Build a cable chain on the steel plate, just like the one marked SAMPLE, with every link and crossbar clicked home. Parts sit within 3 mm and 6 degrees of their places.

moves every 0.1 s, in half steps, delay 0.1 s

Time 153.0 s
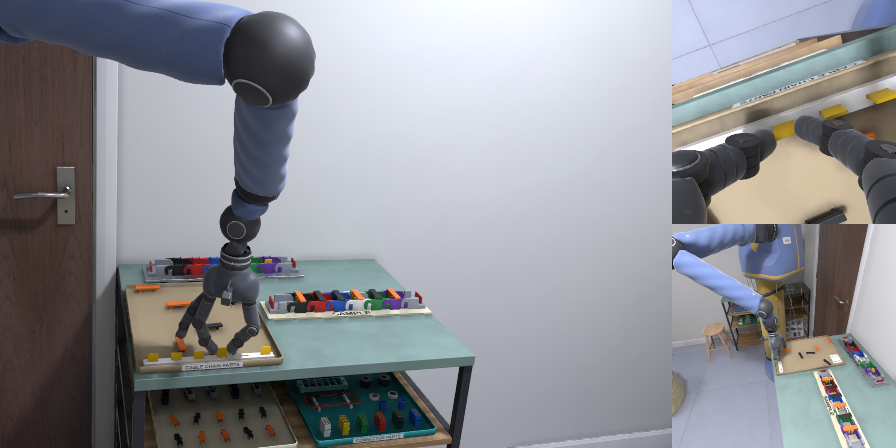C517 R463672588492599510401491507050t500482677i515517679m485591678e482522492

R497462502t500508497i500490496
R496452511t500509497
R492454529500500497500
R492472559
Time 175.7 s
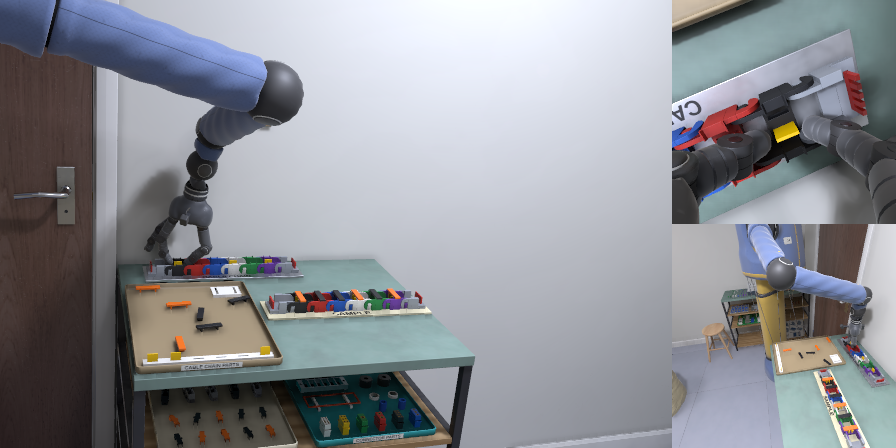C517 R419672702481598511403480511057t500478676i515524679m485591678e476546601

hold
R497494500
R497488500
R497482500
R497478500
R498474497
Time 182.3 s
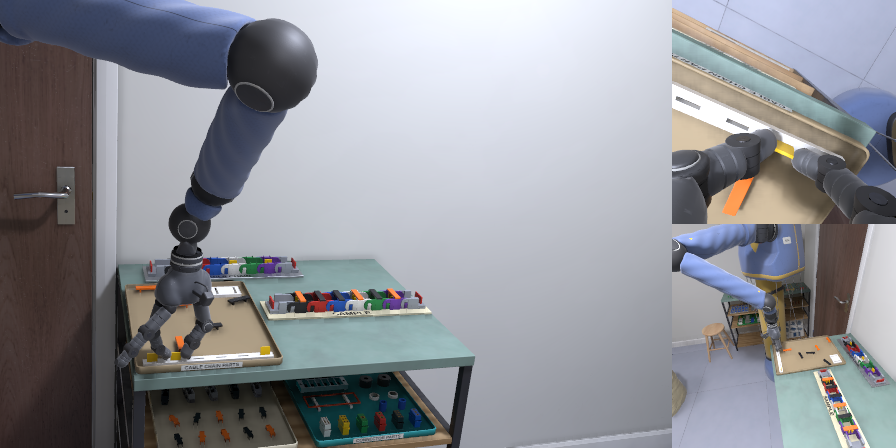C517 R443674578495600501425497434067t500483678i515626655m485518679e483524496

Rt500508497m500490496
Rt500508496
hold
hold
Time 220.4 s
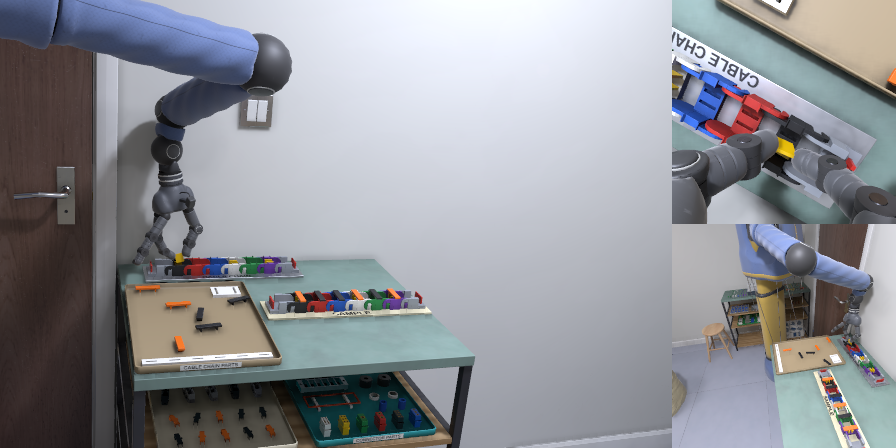C517 R419666696515599501428512432066t500484676i515626655m485518679e469535620

R497502500e500502500
hold
hold
R496504498496502501500
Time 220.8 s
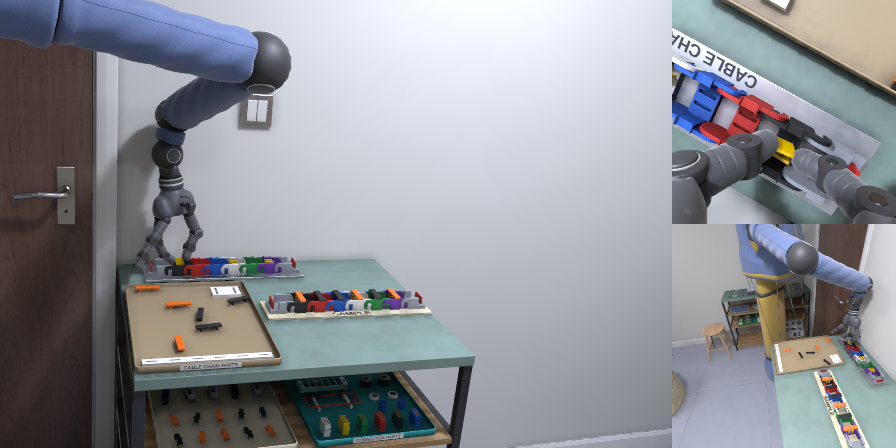C517 R420668696515599501428512432066t500484676i515626655m485518679e468535621

R494510499492504503500
R492510503494502502500
R496504505
R497500500
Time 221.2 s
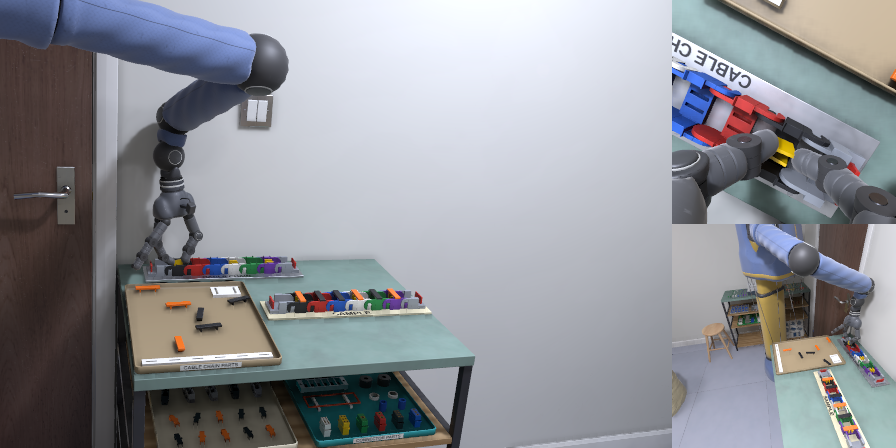C517 R419670696514599497426508433066t500484676i515626655m485518679e466536623

R498498494
R498498497
R495498504
R496500501
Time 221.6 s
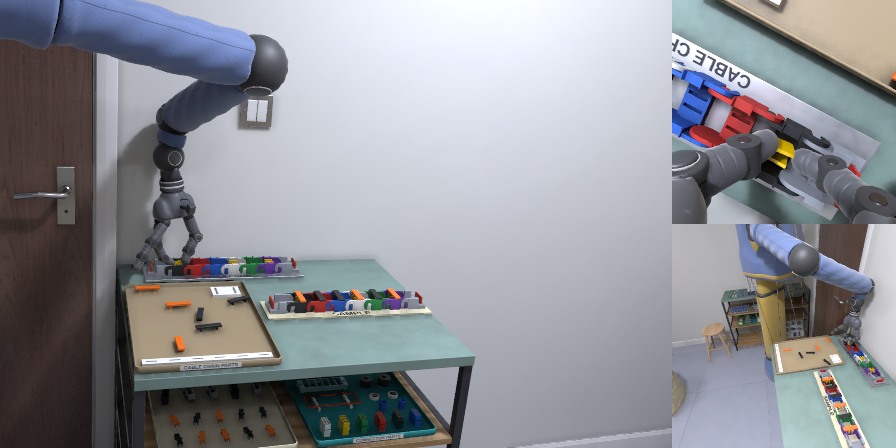C517 R419670696514599497427508433066t500484676i515626655m485518679e466536623

R498500497
R499500498
R495498504
R496498501
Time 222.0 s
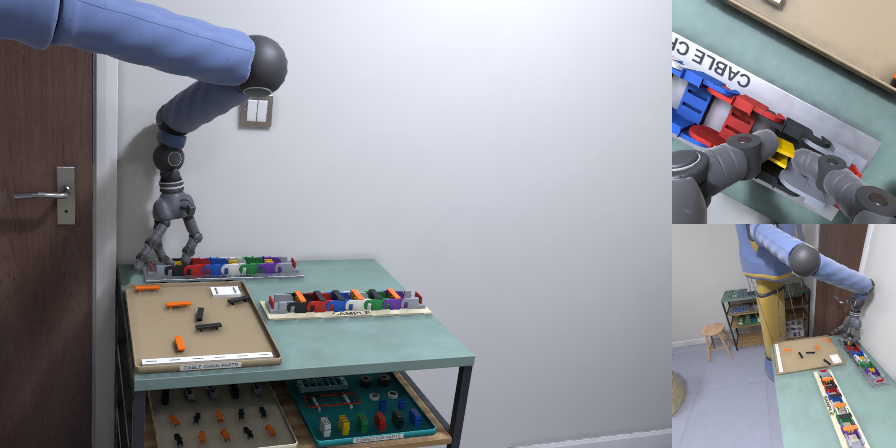C517 R419670696514599497427508433066t500484676i515626655m485518679e466537623

R496498498
R498498497
hold
hold
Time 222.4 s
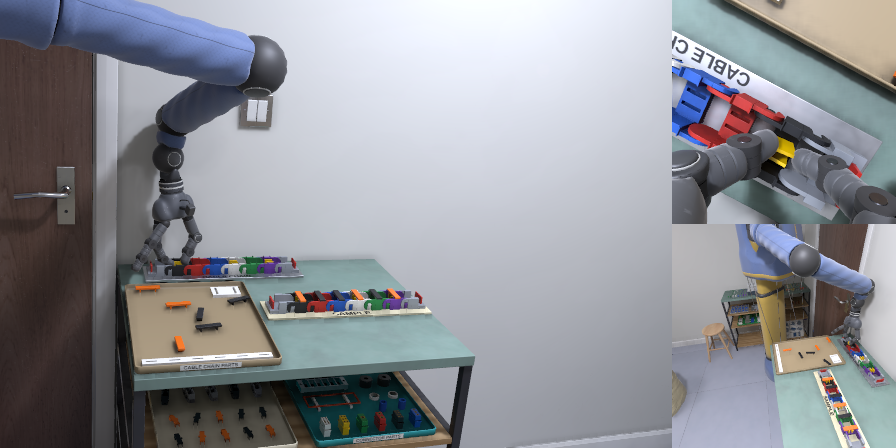C517 R419671696514599497427508433066t500484676i515626655m485518679e466537623

hold
R493498498
R492498496498502501500
R497500500496502511500
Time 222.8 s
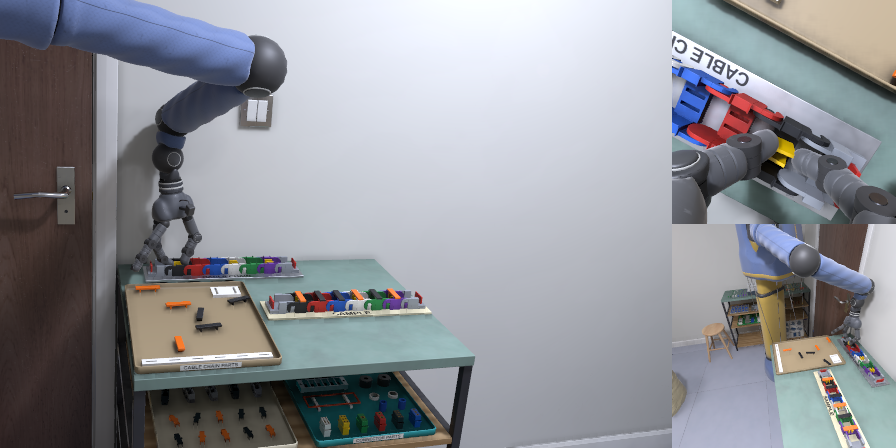C517 R418671696514599497426508433066t500484676i515626655m485518679e466537623

R504502502493500520500
R508506501495500526500t500500501m500496499
R508504501498502524500m500493498
R506502498499502516500t500502500m500491497
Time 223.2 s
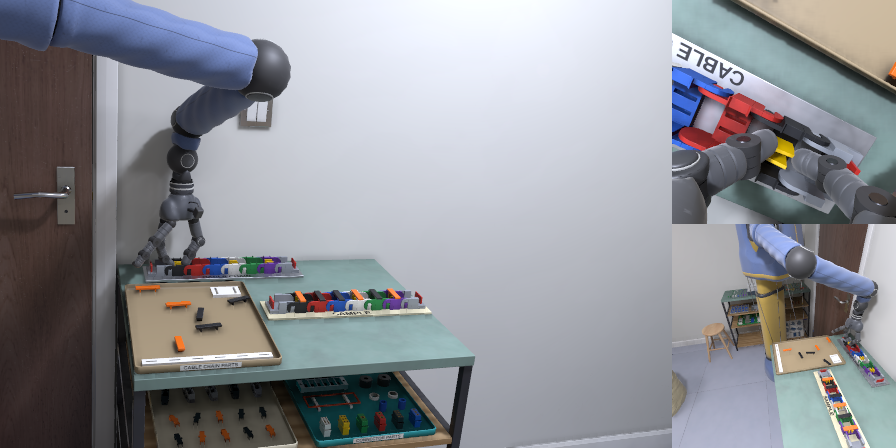C517 R420672696500600493426495433067t500482677i515626655m485518679e468538620

R500498500500500507500t500504499m500491497
Rt500507498m500491497
Rt500508497m500491497
hold
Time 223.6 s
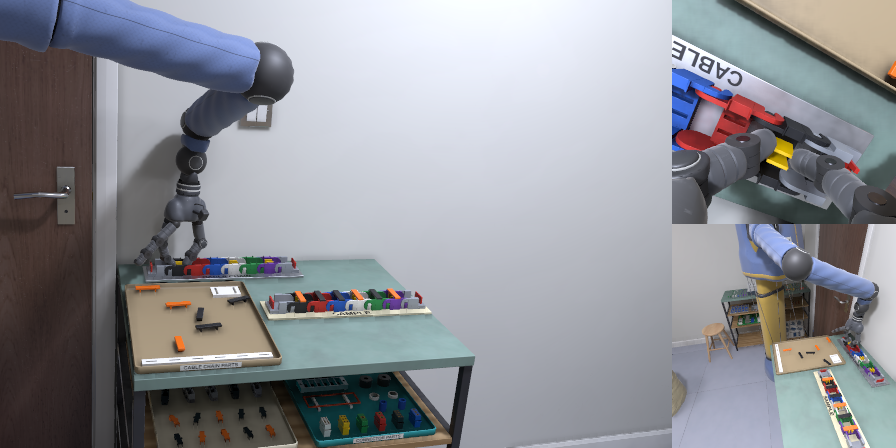C517 R420672696495600493426492433067t500482678i515626655m485516679e470539617

hold
hold
hold
R498496497
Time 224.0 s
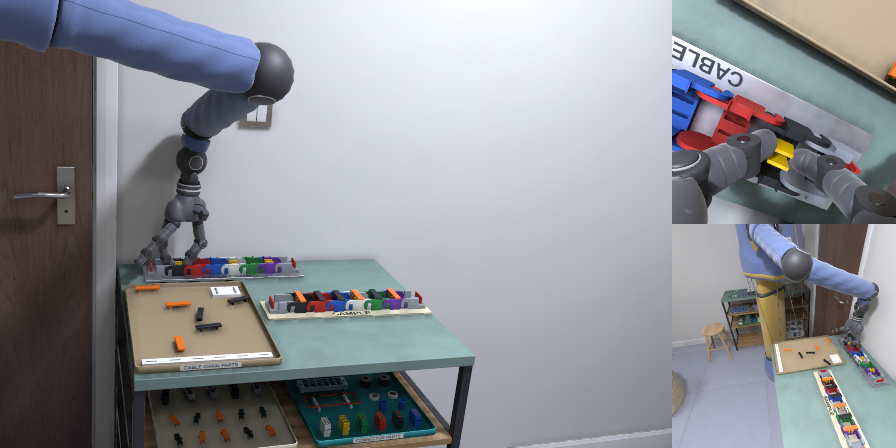C517 R420672696495600493426492433066t500483677i515626655m485517679e470539616

hold
hold
R497498500
hold
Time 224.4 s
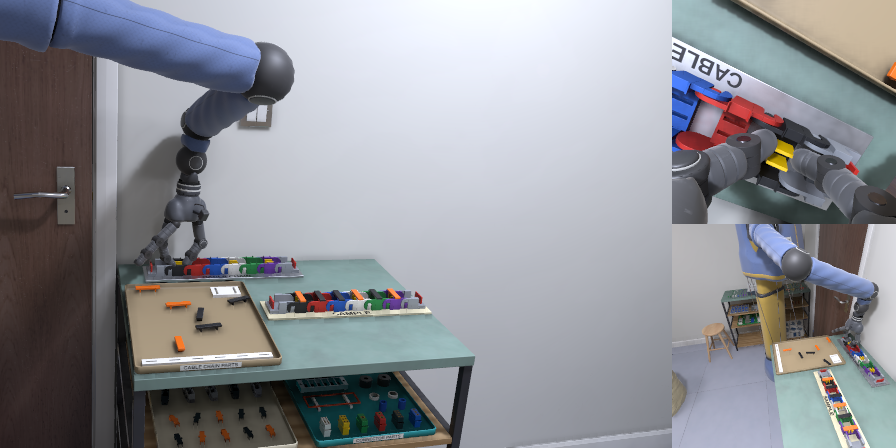C517 R420672696495600493426492433066t500483677i515626655m485517679e470539616

Rt500493500m500503500
Rt500495499m500504500
Rt500495498m500506500
Rt500496499m500503500
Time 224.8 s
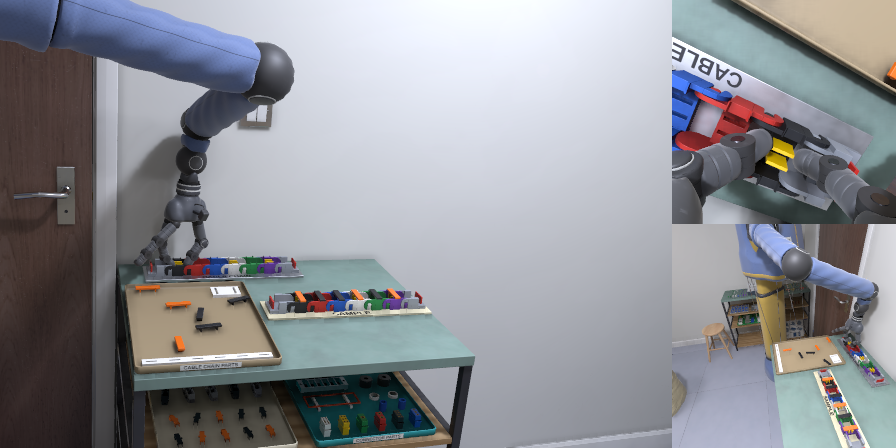C517 R420672696495600493426492433072t500478677i515626655m485520679e470539616

Rt500499500m500500499
Rt500501501m500498499
hold
hold
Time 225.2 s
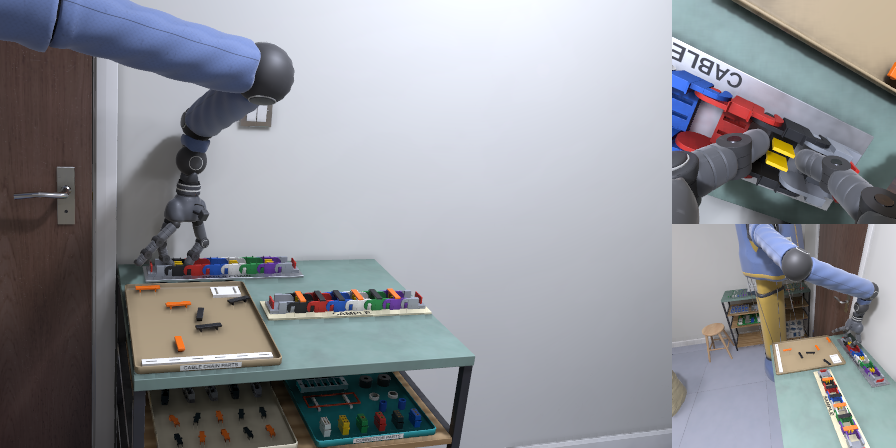C517 R420672696495600493426492433074t500477677i515626655m485520678e470539616

Rt500501500
hold
Rm500501500
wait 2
R497492500
R496486498
R499480498
R499478498
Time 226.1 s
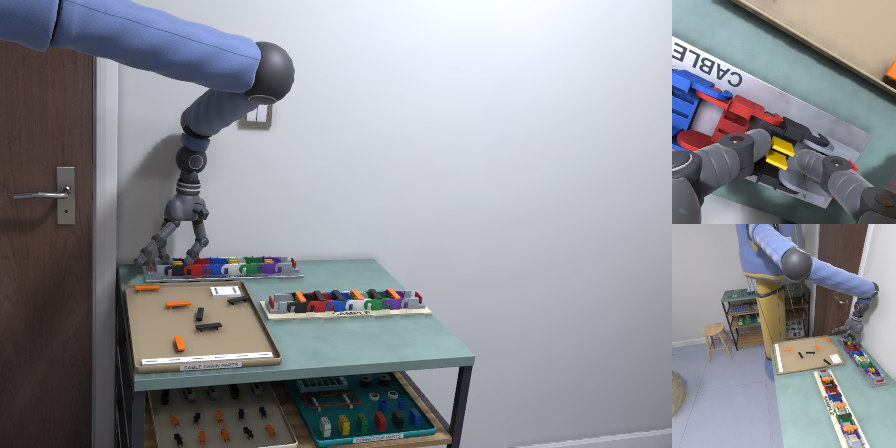C517 R420671696495600493426492433073t500478677i515626655m485521678e470539616

R499478498
R497476500
R497464500
R497452500
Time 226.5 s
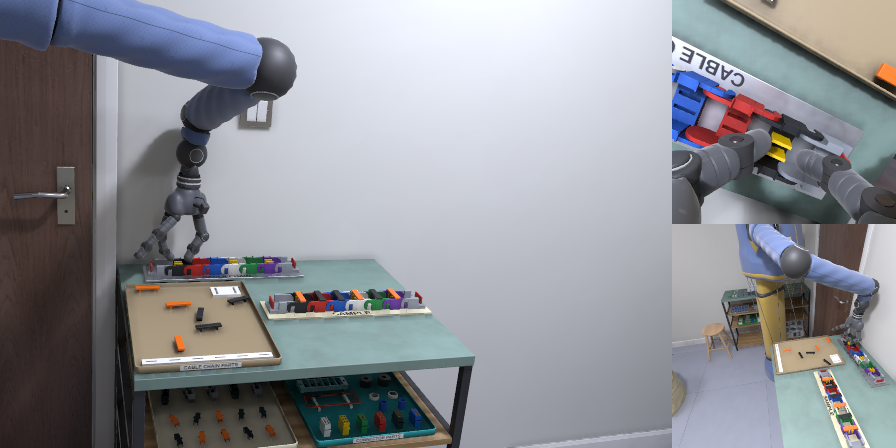C517 R420667696495600494426492433073t500478677i515626655m485521678e471537615

R499458498e506474498
R497470500
R497484500
R497494500
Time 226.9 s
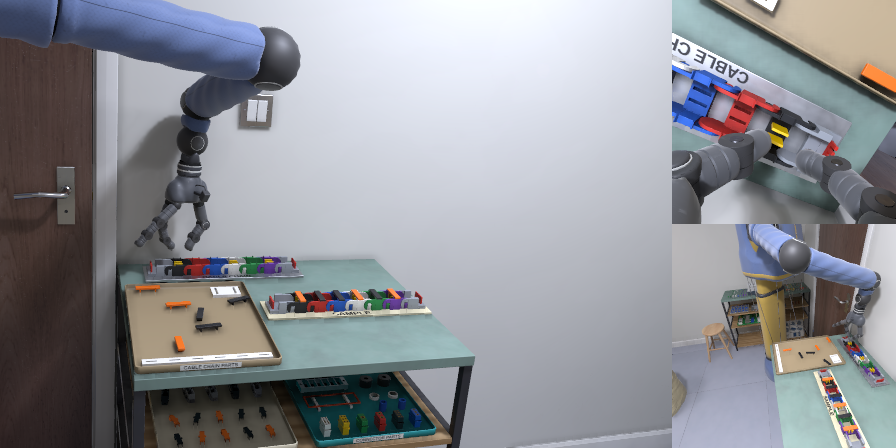C517 R420659696495600494426492433073t500478677i515626655m485521678e473531615

hold
hold
hold
Rt500490503i500495504m500510503
Rt500468507i500484512m500532506
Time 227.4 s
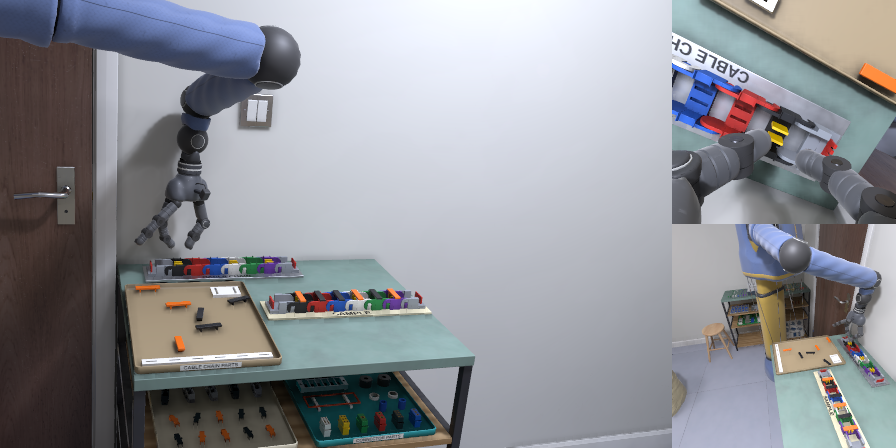C517 R420659696495600493426492433073t500478677i515626655m485521678e473531615

Rt500448504i500473519m500548504
Rt500445497i500471518m500556497
Rt500465494i500479511m500539494
Rt500480494m500521494
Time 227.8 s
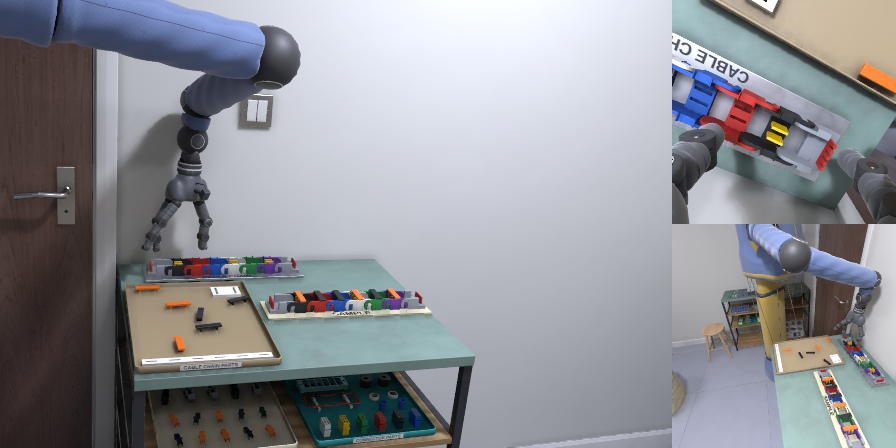C517 R420659696495600493426492433136t500427682i515602673m485569684e473531615

hold
Rt500496498m500503499
R498496497t500504500i500495500m500496500
R499496488500502500500t500512500i500487500m500487500
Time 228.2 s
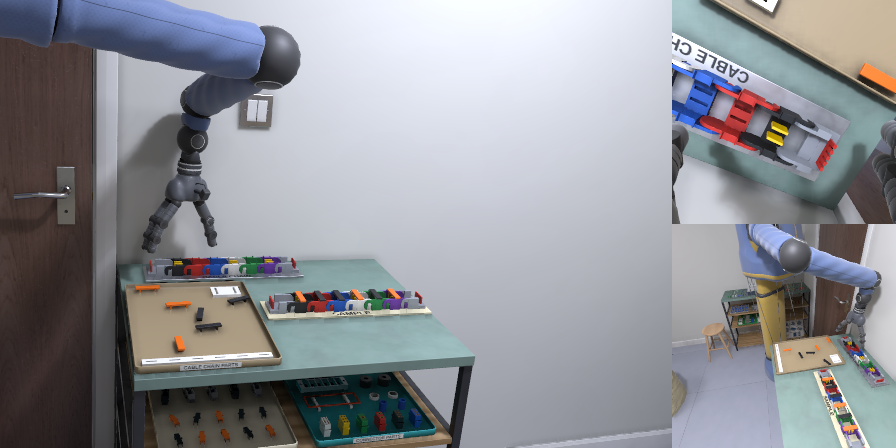C517 R420659696495600493426492433152t500408677i515590678m485590678e473531615

R502496473t500512500i500488500
R507498450502506499500t500510500i500489500m500489500
R510498424502508499500t500507500i500489500m500489500
R515498398500512500500t500506500i500489500m500488500
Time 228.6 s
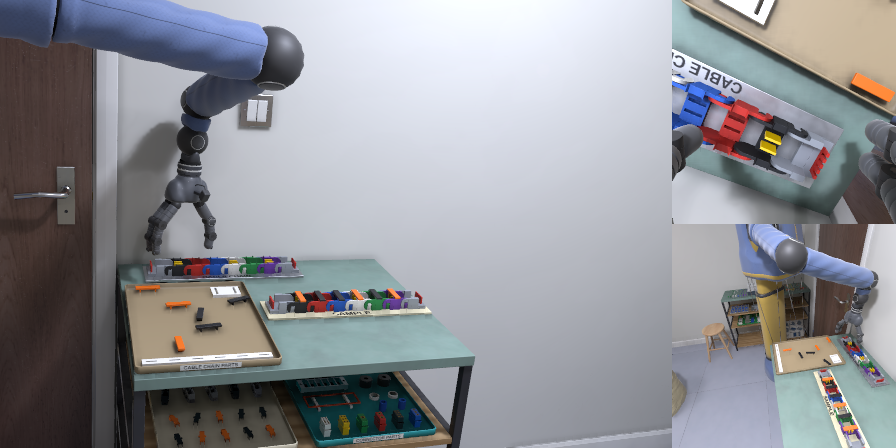C517 R421658691495600494424492435132t500422677i515576678m485576678e475531610

R521496379500514500500t500506500i500489500m500489500
R523498369500514500500t500507500i500488500m500489500e545498380
R525500368500514500500t500508500i500488500m500488500e541494373
R525500368500514500500t500508499i500488500m500488500e534494371
